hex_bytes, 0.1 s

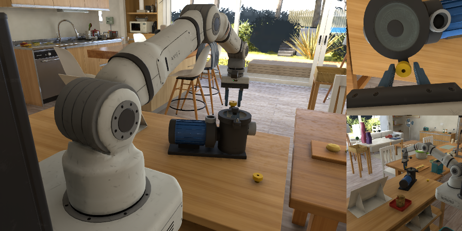R 258 341 1028, 0 100 0, -98 0 20, 42. Base. Camera 528, 0 36 93, 100 -1 0

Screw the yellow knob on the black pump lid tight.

7FD8007F88018015769F1800800800
